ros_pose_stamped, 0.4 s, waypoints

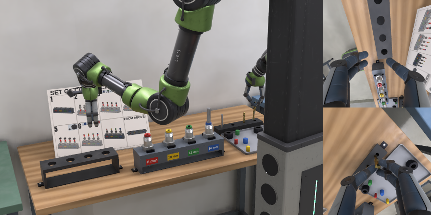R 596 -461 938, 0 -2 -100, -80 -60 1, 1, tips 0 -10 145, 12 12 148, -12 5 145. L 559 367 1057, -1 0 -100, 92 -39 -1, 41, tips 0 29 145, 12 -28 147, -12 -29 147. Base. Camera -957 954 1690, 81 -47 -35, -51 -86 -3
right_pose: {position: {x: 0.5959, y: -0.4607, z: 0.9383}, orientation: {x: 0.893, y: -0.450, z: 0.004, w: 0.007}}
right_gripper: {position: 0.0009}
right_thumb: {thumb_x: 0.0000, thumb_y: -0.0098, thumb_z: 0.1449}
right_index: {index_x: 0.0115, index_y: 0.0118, index_z: 0.1477}
right_middle: {middle_x: -0.0115, middle_y: 0.0046, middle_z: 0.1448}
left_pose: {position: {x: 0.5591, y: 0.3669, z: 1.0572}, orientation: {x: -0.833, y: -0.553, z: 0.003, w: 0.001}}
left_gripper: {position: 0.0408}
left_thumb: {thumb_x: 0.0000, thumb_y: 0.0293, thumb_z: 0.1450}
left_index: {index_x: 0.0115, index_y: -0.0283, index_z: 0.1468}
left_middle: {middle_x: -0.0115, middle_y: -0.0287, middle_z: 0.1466}
base: {forward: 0.0000, left: 0.0000, turn_left: 0.000}

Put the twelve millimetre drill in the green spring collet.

right_pose: {position: {x: 0.5744, y: -0.3754, z: 1.0182}, orientation: {x: 0.904, y: -0.427, z: 0.005, w: 0.016}}
right_gripper: {position: 0.0000}
right_thumb: {thumb_x: 0.0000, thumb_y: -0.0049, thumb_z: 0.1429}
right_index: {index_x: 0.0115, index_y: 0.0033, index_z: 0.1451}
right_middle: {middle_x: -0.0115, middle_y: 0.0052, middle_z: 0.1448}
left_pose: {position: {x: 0.5590, y: 0.3672, z: 1.0572}, orientation: {x: -0.833, y: -0.553, z: 0.003, w: 0.001}}
left_gripper: {position: 0.0411}
left_thumb: {thumb_x: 0.0000, thumb_y: 0.0294, thumb_z: 0.1450}
left_index: {index_x: 0.0115, index_y: -0.0286, index_z: 0.1469}
left_middle: {middle_x: -0.0115, middle_y: -0.0297, middle_z: 0.1465}
base: {forward: -0.0001, left: -0.0001, turn_left: 0.000}
